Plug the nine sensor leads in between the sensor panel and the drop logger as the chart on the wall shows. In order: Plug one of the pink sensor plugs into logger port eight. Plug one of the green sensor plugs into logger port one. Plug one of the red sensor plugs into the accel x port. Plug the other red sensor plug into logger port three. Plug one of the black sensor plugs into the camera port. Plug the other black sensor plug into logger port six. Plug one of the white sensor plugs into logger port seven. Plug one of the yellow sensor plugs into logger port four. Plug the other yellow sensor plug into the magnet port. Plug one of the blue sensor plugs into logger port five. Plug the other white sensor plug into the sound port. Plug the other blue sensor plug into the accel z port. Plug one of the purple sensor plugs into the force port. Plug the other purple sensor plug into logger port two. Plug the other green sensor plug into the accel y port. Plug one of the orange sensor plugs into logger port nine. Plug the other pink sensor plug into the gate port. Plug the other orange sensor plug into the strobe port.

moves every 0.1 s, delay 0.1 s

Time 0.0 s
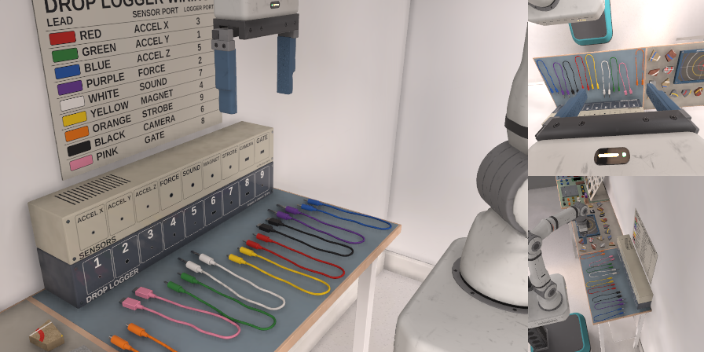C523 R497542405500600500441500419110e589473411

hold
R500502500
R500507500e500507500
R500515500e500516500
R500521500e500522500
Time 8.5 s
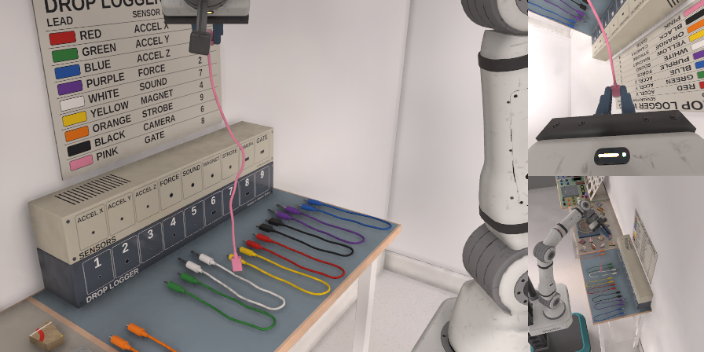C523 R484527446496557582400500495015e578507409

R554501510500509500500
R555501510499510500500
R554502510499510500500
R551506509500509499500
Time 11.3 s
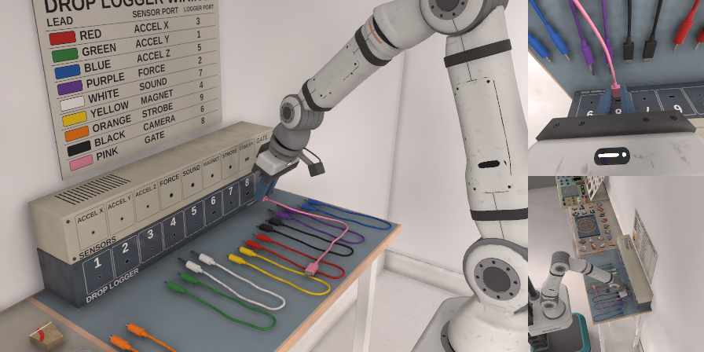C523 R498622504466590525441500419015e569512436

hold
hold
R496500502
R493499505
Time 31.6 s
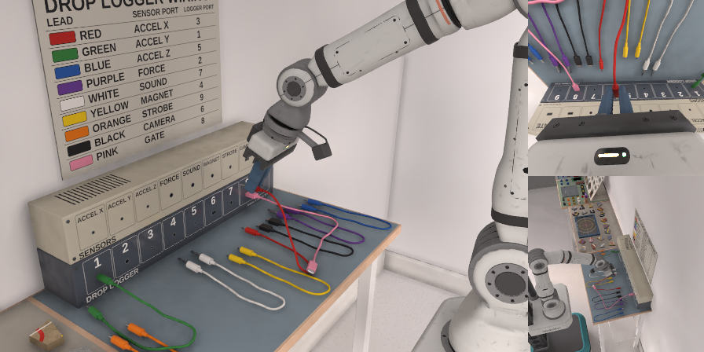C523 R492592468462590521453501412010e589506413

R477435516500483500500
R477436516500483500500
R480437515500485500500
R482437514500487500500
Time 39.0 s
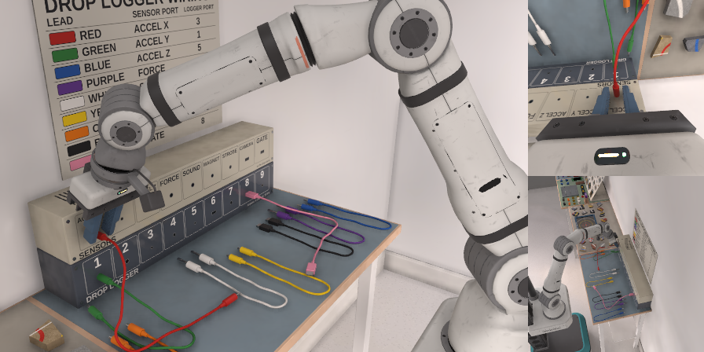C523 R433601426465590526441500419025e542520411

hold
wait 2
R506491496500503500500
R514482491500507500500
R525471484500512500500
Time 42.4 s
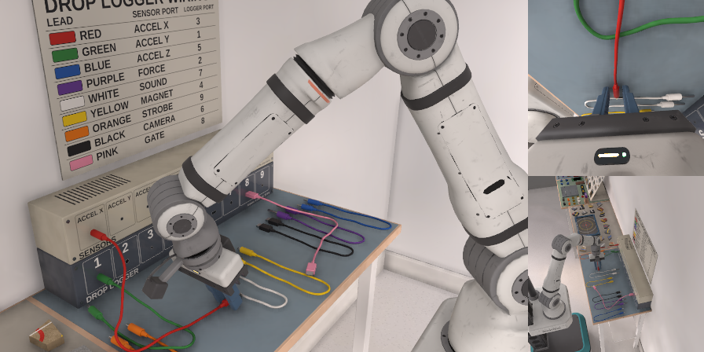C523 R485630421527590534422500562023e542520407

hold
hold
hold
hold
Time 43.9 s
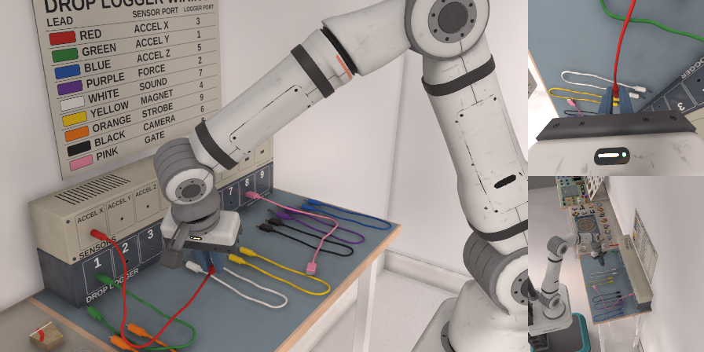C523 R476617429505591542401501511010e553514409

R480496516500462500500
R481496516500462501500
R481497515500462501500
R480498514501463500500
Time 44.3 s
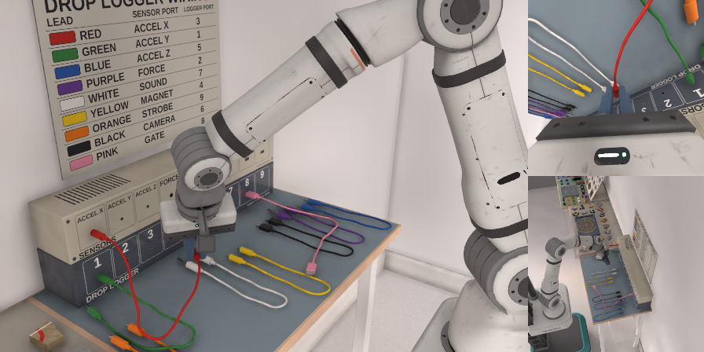C523 R468616436482590539409500458010e558512412

R478504515501467500500
R476511516500472500500
R478516515500481500500
R482516512500490501500
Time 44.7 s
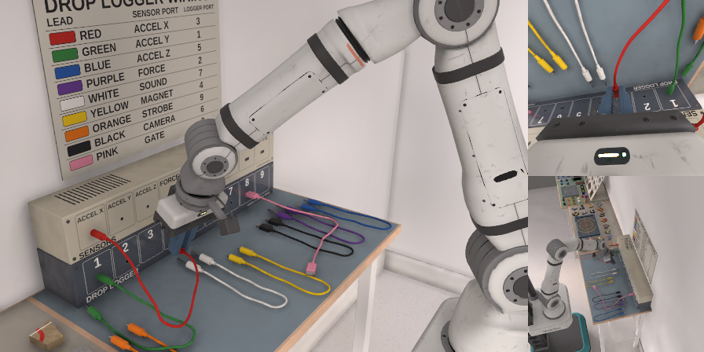C523 R459618442467590528436500423010e554514416

R490511506500496501500
hold
hold
hold
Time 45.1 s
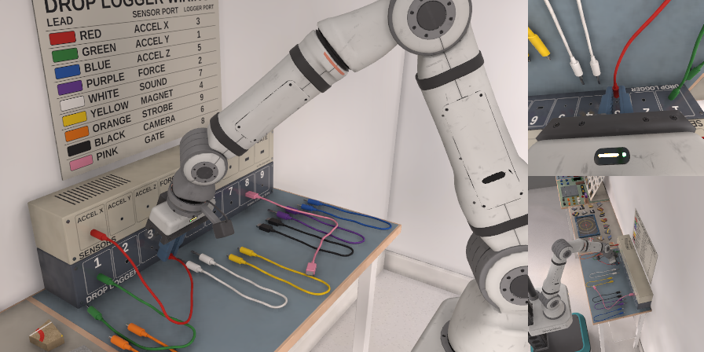C523 R456622444465590526441500420010e551515418

hold
R497499503
R495499505
R495500505
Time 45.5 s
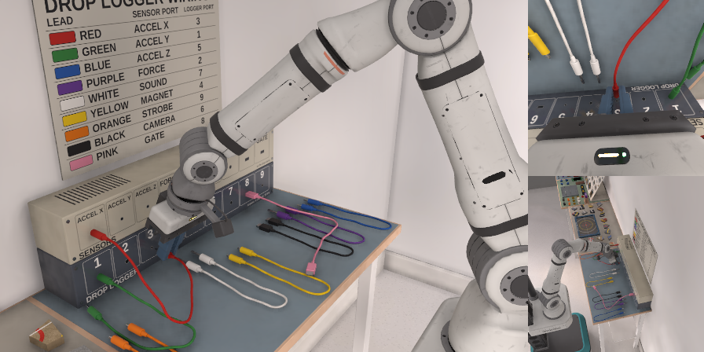C523 R455622445465590526440500420010e551515418

R496500503
R497500502
R498500502
R498500502
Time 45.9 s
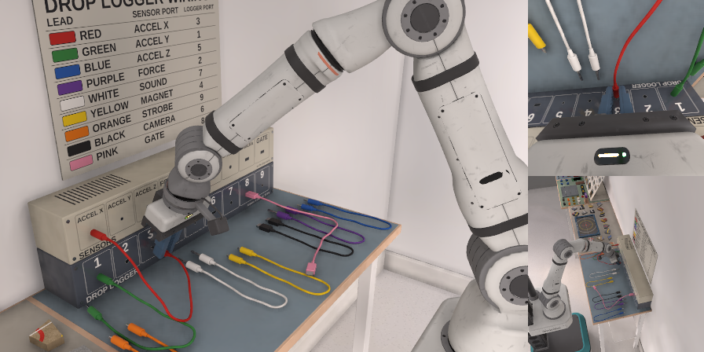C523 R453622446465590526441500420010e549516419

R498499502
R498499502
hold
hold
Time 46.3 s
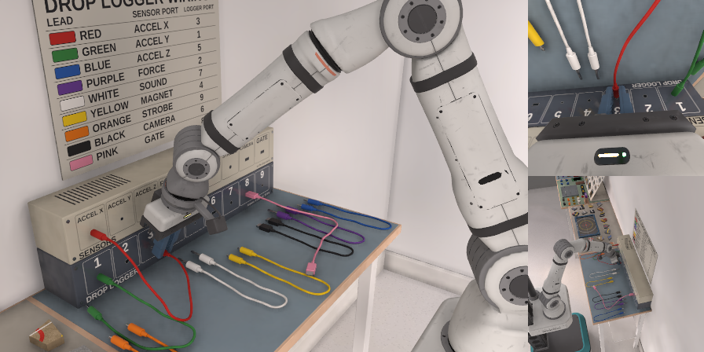C523 R453622447465590526441500419010e549516419

R496499503
R493500506
R490500507
R490500507
R491500507
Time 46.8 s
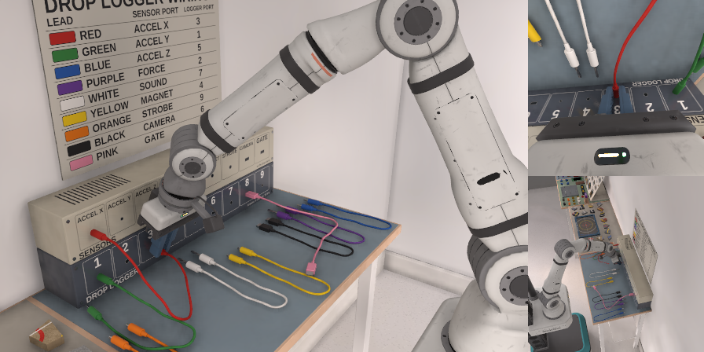C523 R451622448466590526441500420010e547518420

R495500504
R498500502
R501500499
R502500499
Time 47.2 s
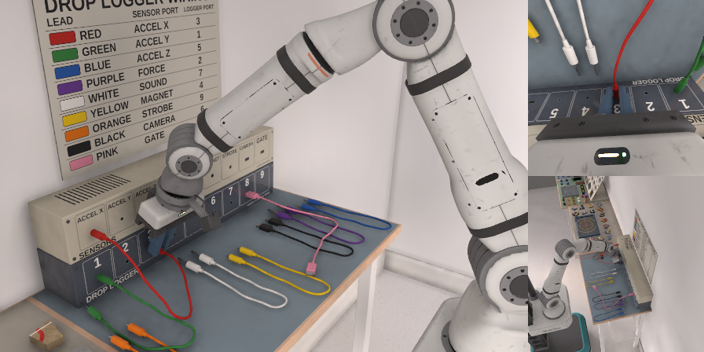C523 R451622448466590525441500420010e547517420

hold
R502500499
hold
R502500499500500499514
R501500500500500499512
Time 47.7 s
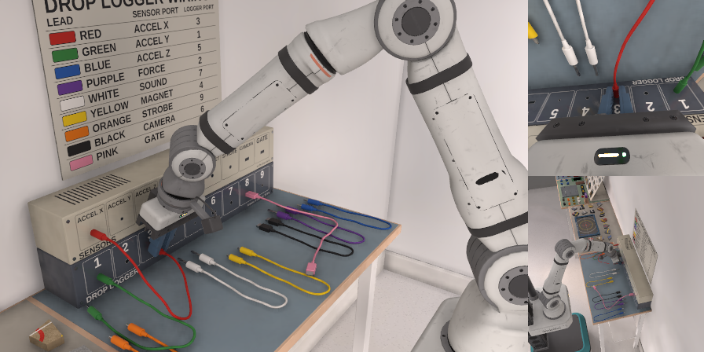C523 R451622448465590526441500420010e547517419

hold
R499500501
hold
hold
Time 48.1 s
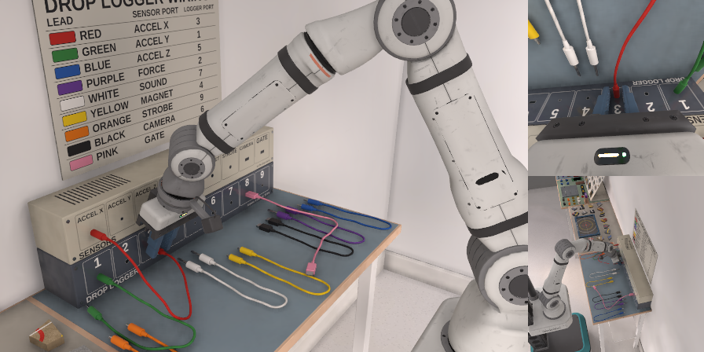C523 R451622448465590526441500420022e547517419

hold
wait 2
R503487498500500500504
R506473495
R510455492
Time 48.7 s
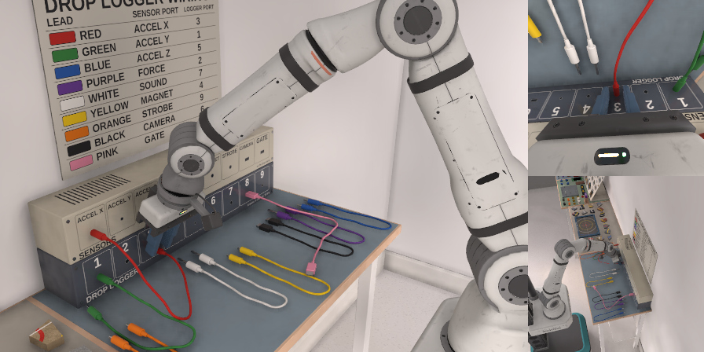C523 R451619448465590526441500420026e548517419

R513445491
R515440492
R516443494
R519458502
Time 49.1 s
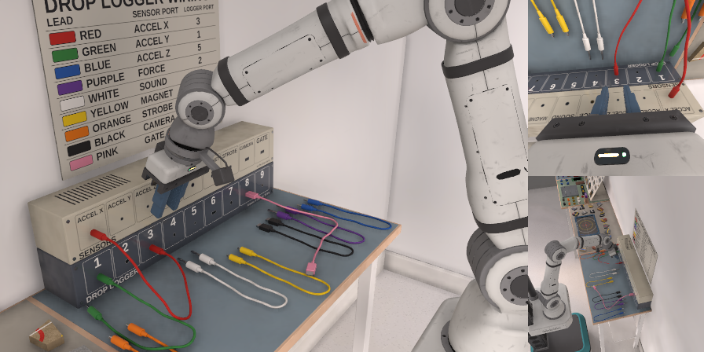C523 R458594444465590526441500420026e564510416

R523475512
R531494526
R537506537
R542514545
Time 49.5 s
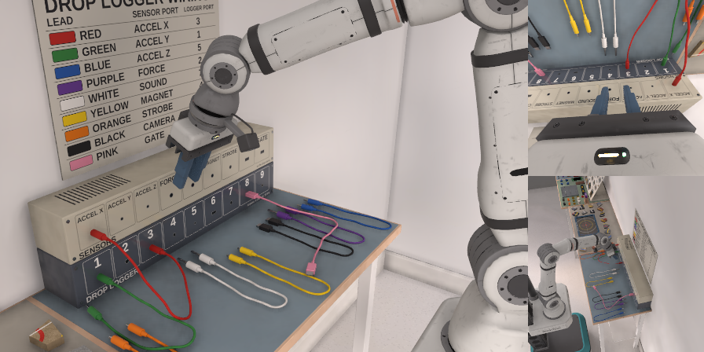C523 R470589453465590526441500419026e575507416

R545518548
R546520548
R545521548500500499500
R543524547
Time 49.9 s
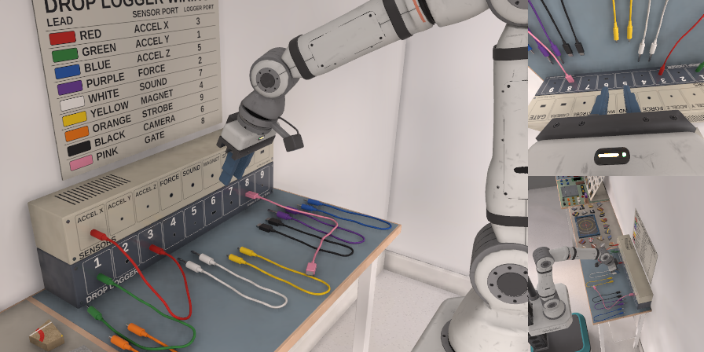C523 R488597473465590525441500419026e583506417

R540529544
R533538536
R525544528
R516541519
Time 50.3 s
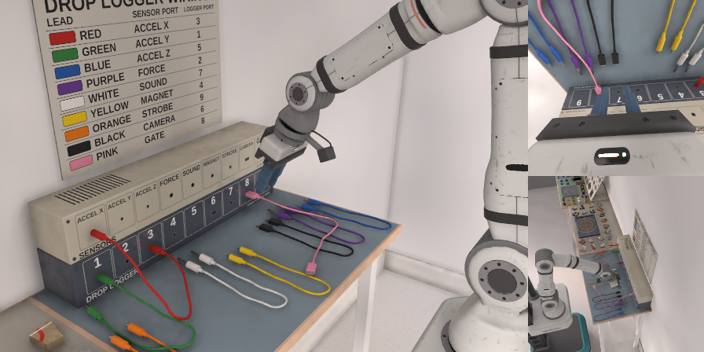C523 R502612488465590525441500419026e581507422

R510530511
R505515504
R502505501
hold
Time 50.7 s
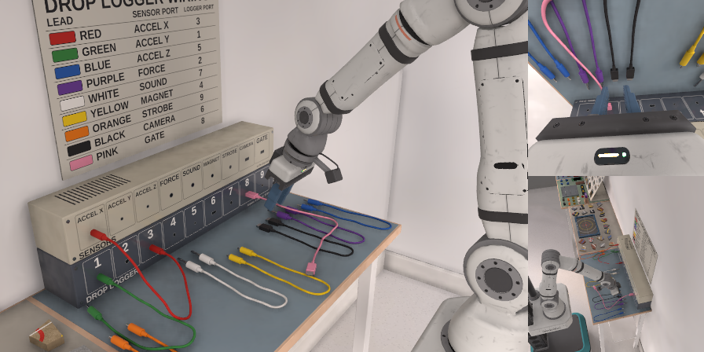C523 R505620490466590526441500419026e578508426

R500500500
R500501500
R501507500
R503514499500501500500
R503518498
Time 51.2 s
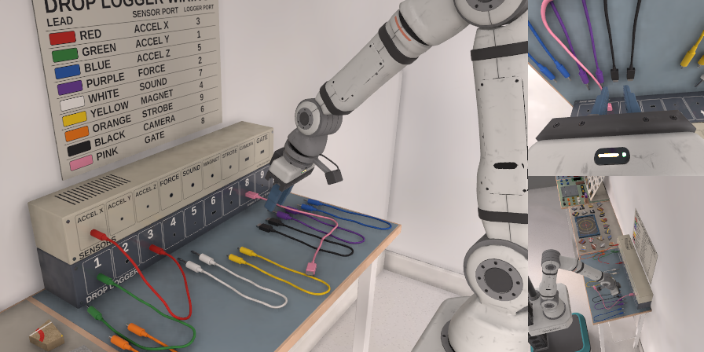C523 R505622490466590526441501419026e576508427

R503518498
R501516499
R501513500
R500507500
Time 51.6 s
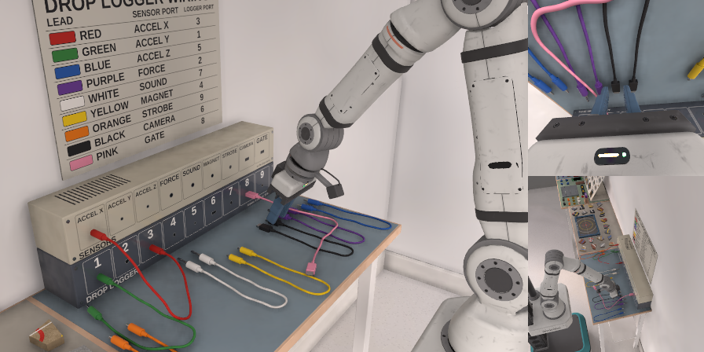C523 R506629490466590526440500420026e573510430

hold
hold
R500500500500500500473
hold
hold
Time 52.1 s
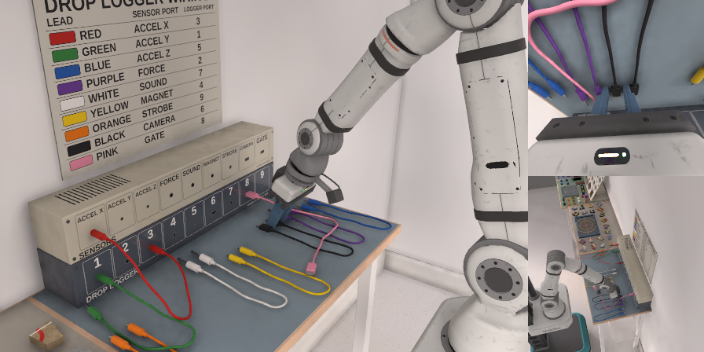C523 R506630490466590526440500420026e573510430

hold
hold
hold
hold
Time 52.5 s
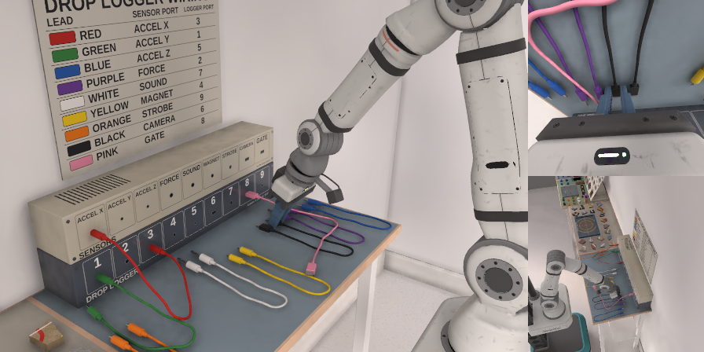C523 R506630490466590526440500420015e573510430

hold
R502487498
R505472496
R507452495500502500500
R505440497500506500500
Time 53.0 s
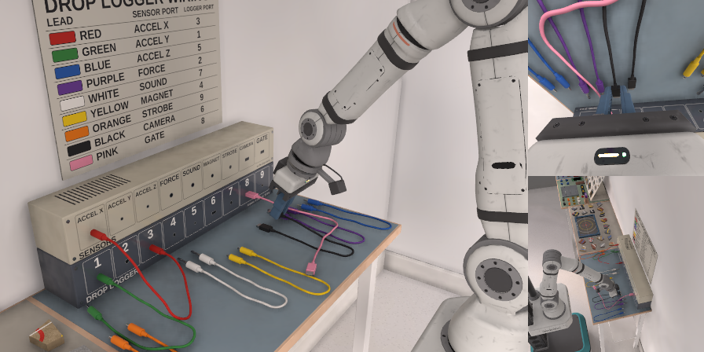C523 R508620489466590526439500420015e580507424

R498433503500512500500
R490432510500518500500
R483432516500523500500
R480432518500525500500
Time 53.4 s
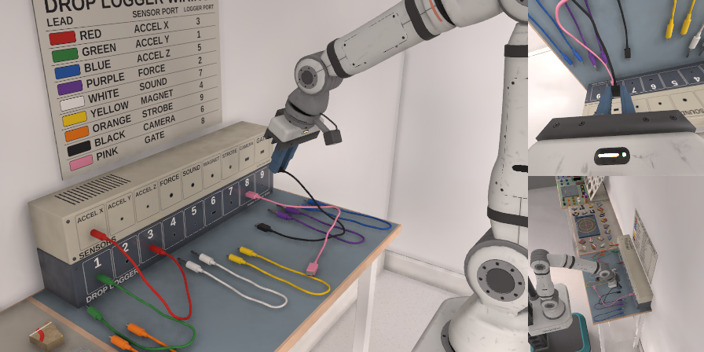C523 R506595491471590532426500433015e587506416

R480432518500524500500
R480433517500523500500
R481434516500520500500
R483435515500517500500
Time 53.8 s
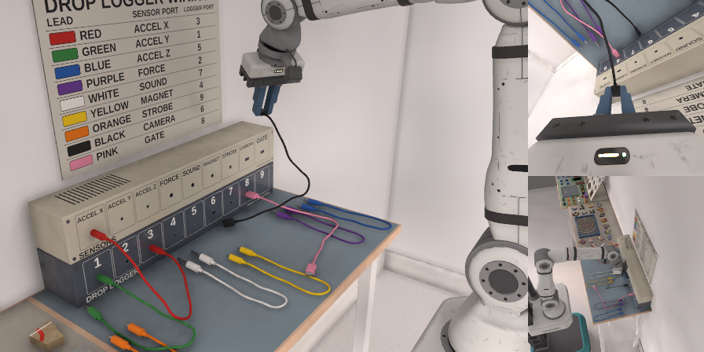C523 R497564499485590540406500465015e581507420

R484437514500514500500
R485439512500511500500
R488445509501510500500
R493452505501509500500
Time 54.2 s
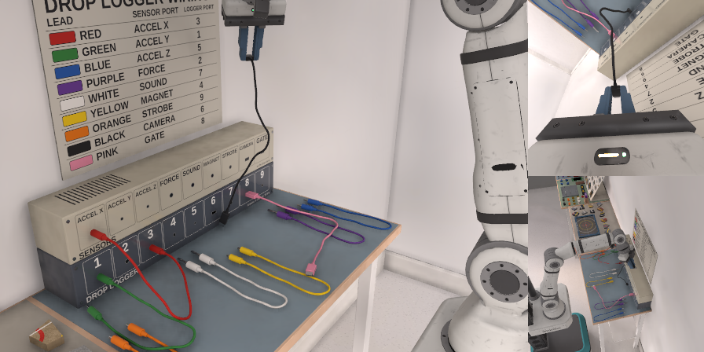C523 R492539503492590542402500482015e570510427

R503466496500510500500
R512481489500511500500
R517493485500511500500
R518498483500510500500
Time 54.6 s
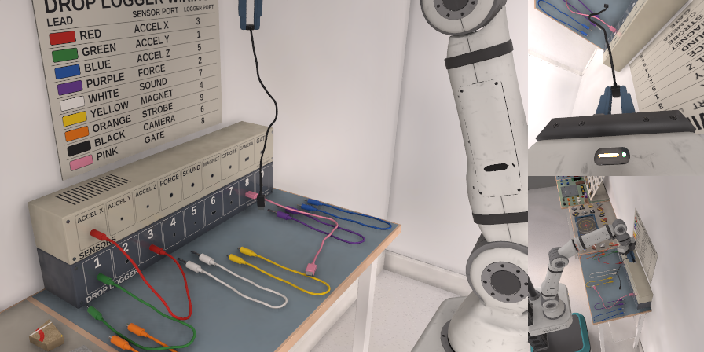C523 R495529500499590544400500497015e568510427

R518501484500509500500
R519501484500509500500
R519501484499509500500
R519501484499509499500
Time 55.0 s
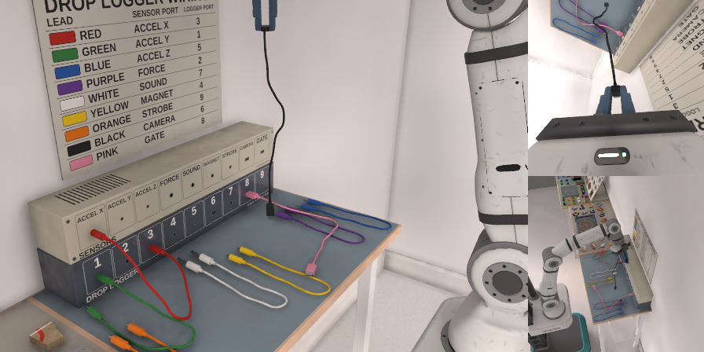C523 R503529493504590543401500510015e575508422

R518501484499509499500
R518501483500510500500
R519502483500510500500
R519503483500509500500
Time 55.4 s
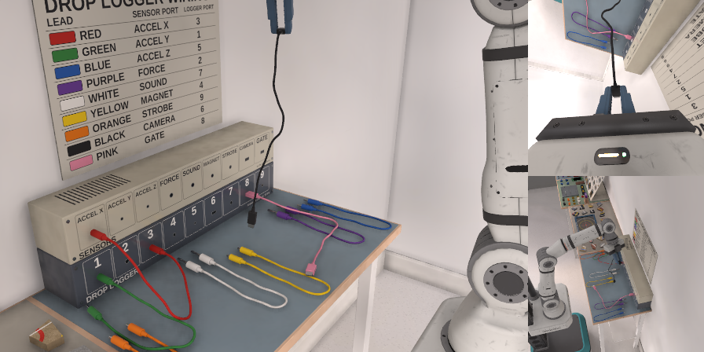C523 R510530486510590542403500524015e581507418

R520506483500510500500
R520511482499510500500
R516517487499507500500
R510521493500504500500
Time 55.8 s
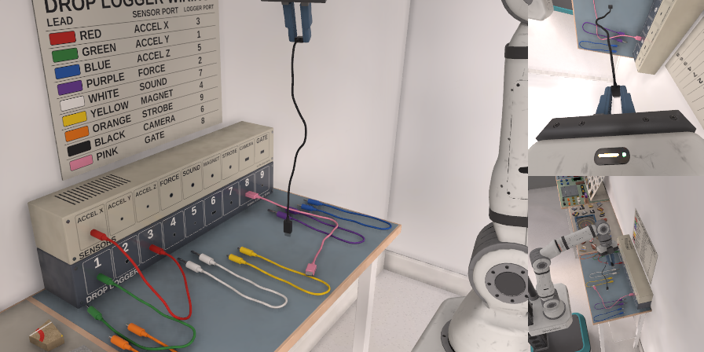C523 R518534480515590540407500536015e588506414

R506524498500500500500
R505525500500495500500
R509528502500486500500
R512531504500476500500
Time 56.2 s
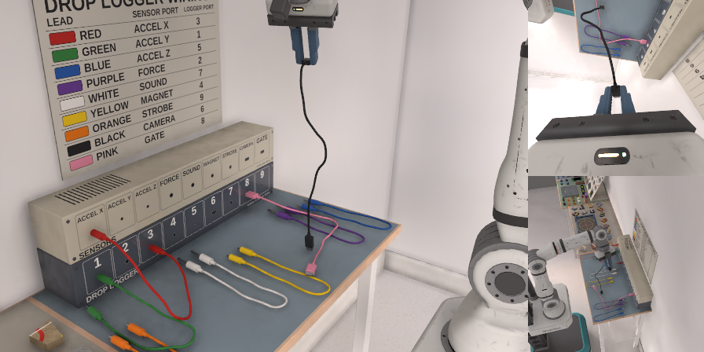C523 R520544479514590541405500532015e591506412

R516531505500468500500
R515531506500463500500
R506535509500462500500
R495540514500463500500
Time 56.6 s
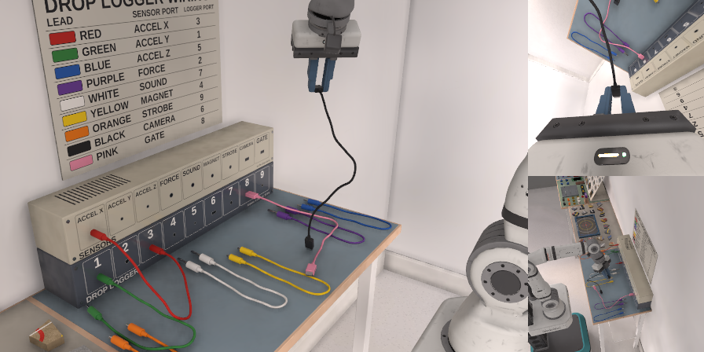C523 R526557482494590543401500486015e604506404

R480546521500466500500
R468549526500469500500
R459550529500471500500
R457549529500473500500
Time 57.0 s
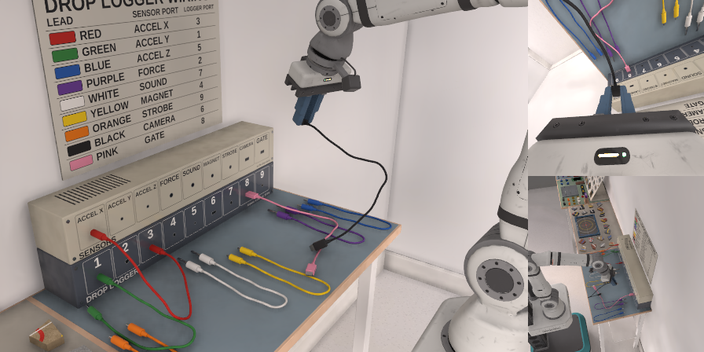C523 R514578492474590534421500439015e595506409

R459548527500477500500
R464545524500482500500
R473537518500489501500
R482526512501495501500
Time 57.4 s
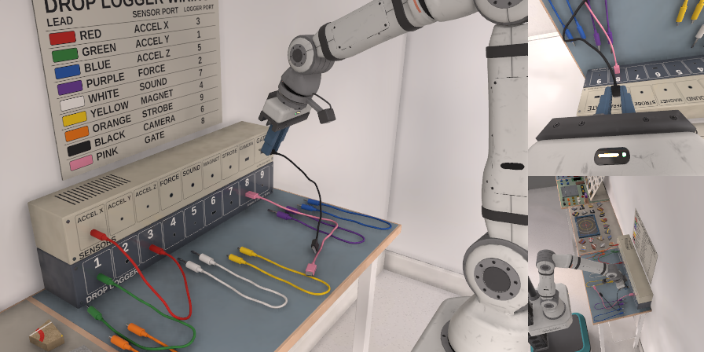C523 R500597502466590526439500421015e580508425

R491513505
R496505501500499500500
hold
hold
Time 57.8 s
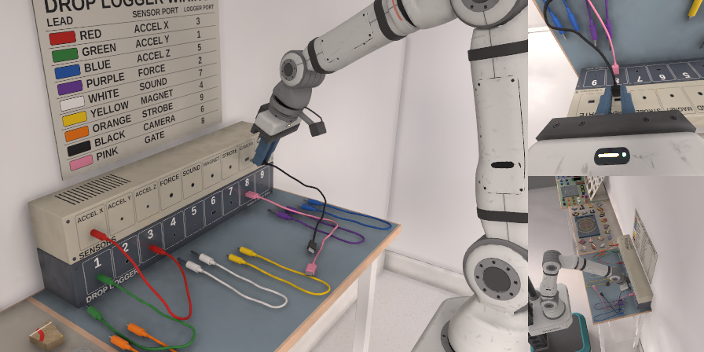C523 R498600504465590526441500419015e577508428

hold
hold
R496500502
R493501504
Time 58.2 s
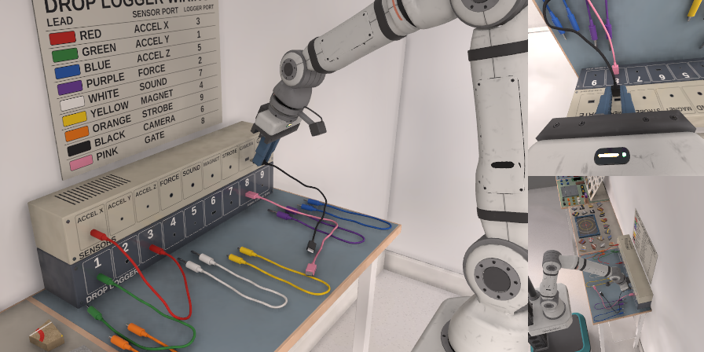C523 R498600504465590526441500419015e577508428

R493501505
R495500503
R497499502
R497500502
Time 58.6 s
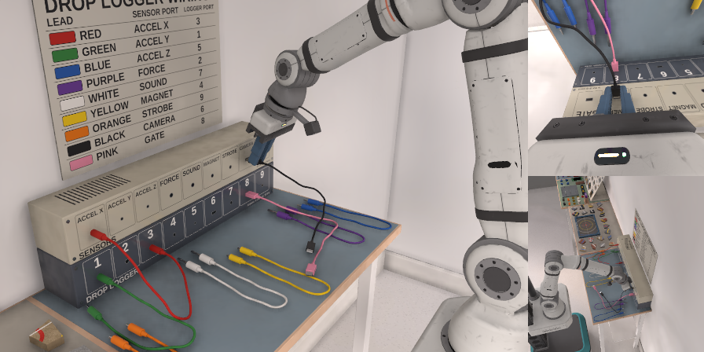C523 R495601505465590526441500420015e575509430

R497500502
R497500502
hold
hold
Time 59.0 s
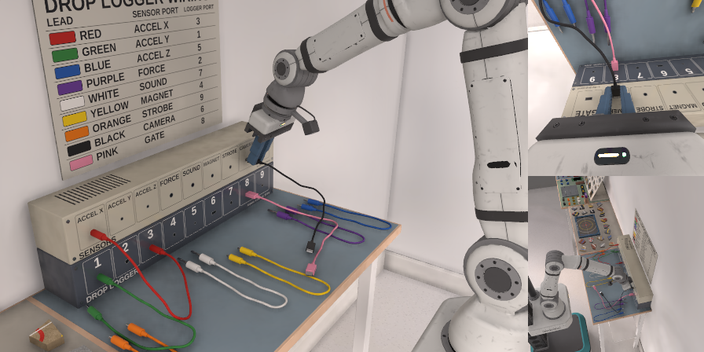C523 R495601506466590526441500419015e574509430

hold
R496500503
R494501505
R492501506
R491501506
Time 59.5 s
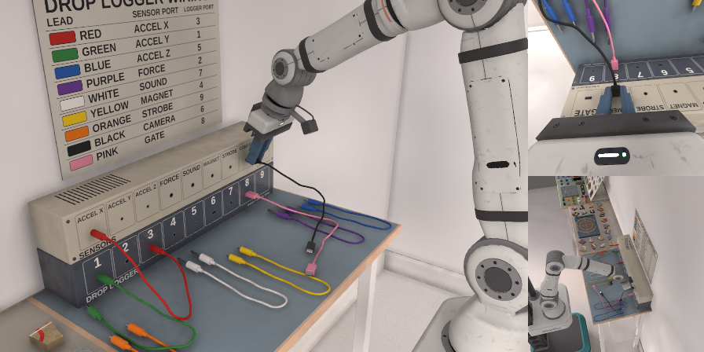C523 R494601507466590525441500419015e573510432

R493501505
R494501504
R497501502
R500501500
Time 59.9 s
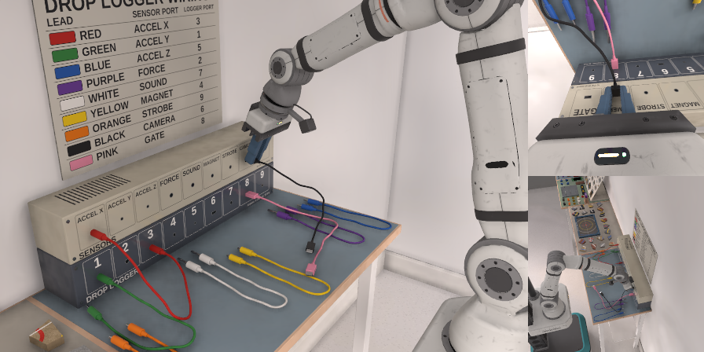C523 R494601507466591525441500419015e573510432

hold
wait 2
R500500500500500500515
R499500500500500500512
hold
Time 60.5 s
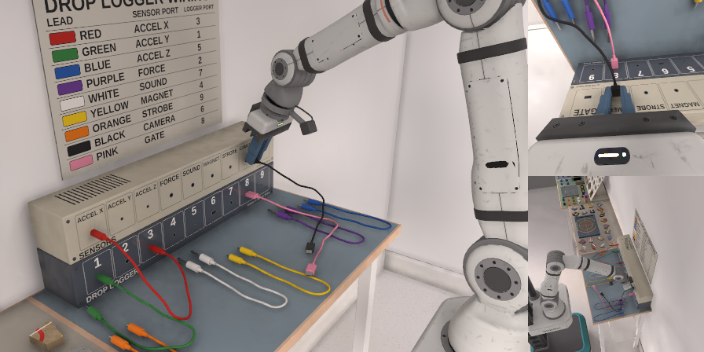C523 R494601507465590526441500419015e574510431

hold
hold
hold
hold
R505488497
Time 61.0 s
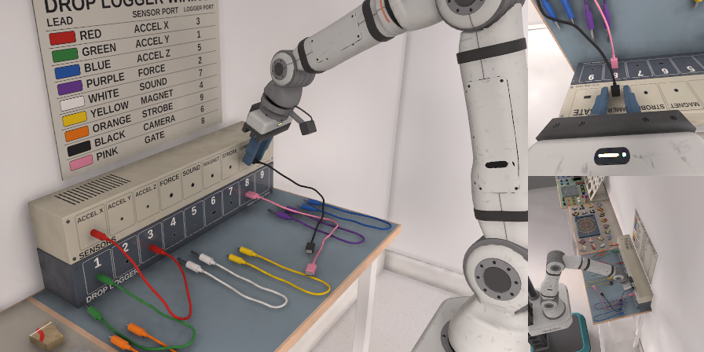C523 R494601507465590526441500419027e573510431

R510475493
R516465487500497500500
R517467484500492499500
R516479483500485499500
